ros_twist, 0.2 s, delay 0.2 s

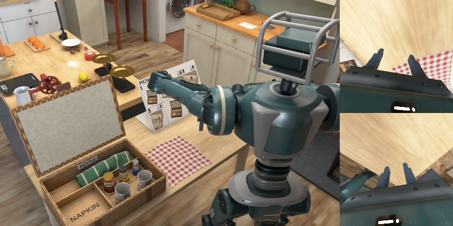R 432 31 79, 0 2 -100, 100 -3 0, 36. L 440 199 79, 1 -1 -100, -100 2 -1, 68. Base. Camera -828 449 1102, 80 -5 -60, -6 -100 1

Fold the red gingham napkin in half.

right_twist: {linear: {x: 0.000, y: 0.000, z: 0.000}, angular: {x: 0.00, y: 0.00, z: 0.00}}
right_gripper: {position: 0.036}
left_twist: {linear: {x: 0.000, y: 0.000, z: 0.000}, angular: {x: 0.00, y: 0.00, z: 0.00}}
left_gripper: {position: 0.068}
cmd_vel: {linear: {x: -0.027, y: 0.005}, angular: {z: 0.50}}
